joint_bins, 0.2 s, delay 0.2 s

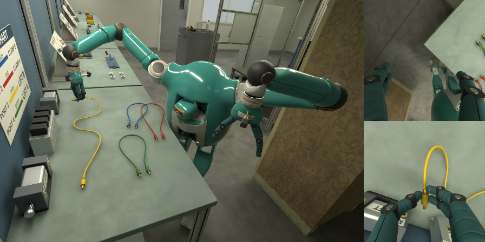R joints 69 129 -72 105 116 -71 -83, 299 -583 98, 0 -1 -100, 24 97 0, 8, tips 0 -12 145, 12 12 146, -12 14 147. L joints 126 88 -80 113 -61 100 -35, 399 270 244, 0 0 -100, 0 -100 0, 126, tips 0 75 145, 12 -74 147, -12 -74 147. Torso joints 444. Base. Camera 962 285 629, -79 -31 -53, -43 90 12

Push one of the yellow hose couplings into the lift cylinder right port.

128 128 128 128 128 128 128 0 128 128 128 128 128 128 128 128 128 128 128 128 128 128 128 128 255 128 128 128 128 128 128 128 128 128 128 128 128 128
